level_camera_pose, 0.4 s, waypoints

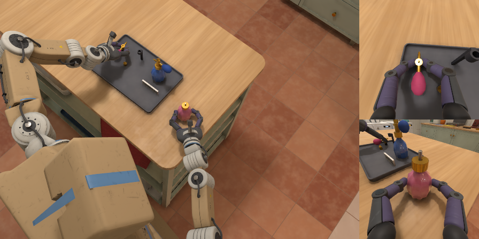R 83 1260 590, -13 34 93, 99 1 14, 47, tips 0 -32 146, 0 32 146. L -167 1263 880, 40 64 66, 86 0 -51, 8, tips 0 13 146, 0 -12 146. Base. Camera 1298, 5 91 41, 100 -5 0
R521815397487534593599501514047t500500500i500500500 L458816470540564566586500449008t500500500i500500500 B500500500

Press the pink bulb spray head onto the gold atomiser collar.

R521815397487534593599501514032t500517495i500475493 L459808467541564565585500447000t500479489i500529484
